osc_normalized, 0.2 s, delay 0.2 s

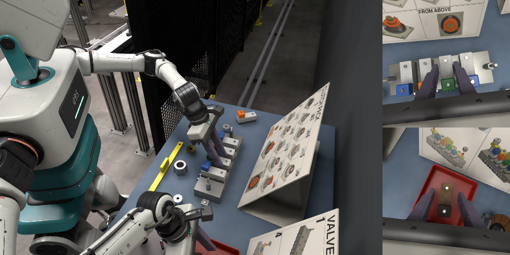R 463 -336 904, 41 -10 -91, -23 -97 0, 56. L 546 -25 934, 38 -20 -90, -47 -88 0, 37. Base. Camera 422 -597 1606, 4 74 -67, 99 -9 -4

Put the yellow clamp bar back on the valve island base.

[-0.045, 0.146, 0.257, 0.002, -0.005, -0.044, -0.06, 0.049, 0.162, 0.182, 0.000, 0.109, 0.132, 0.26, 0.000, 0.000, 0.000]
